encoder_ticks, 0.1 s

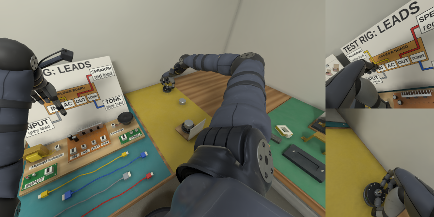R joints -42 100 23 71 118 -39 -23, 513 -633 21, 0 1 -100, 100 -1 0, 18, tips 17 24 107, 17 70 108, 7 43 73, -10 40 64, -21 39 57. L joints 71 -16 -36 74 9 -110 41, 604 -88 189, 0 0 -100, -100 0 0, 96, tips 15 12 123, 21 -106 124, 4 -106 125, -13 -107 122, -28 -104 102. Torso joints 564. Camera 102 -66 480, 45 -57 -68, -78 -62 0
1570,3181,2305,2857,3395,1604,1783,18,17,24,107,17,70,108,7,43,73,-10,40,64,-21,39,57,2859,1865,1638,2887,2150,795,2518,96,15,12,123,21,-106,124,4,-106,125,-13,-107,122,-28,-104,102,564

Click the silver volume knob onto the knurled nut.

1610,3173,2299,2863,3367,1575,1799,18,16,24,107,17,70,108,7,43,74,-10,40,66,-21,39,59,2859,1865,1638,2887,2150,795,2519,96,15,12,123,21,-106,124,4,-106,125,-13,-107,122,-28,-104,102,564
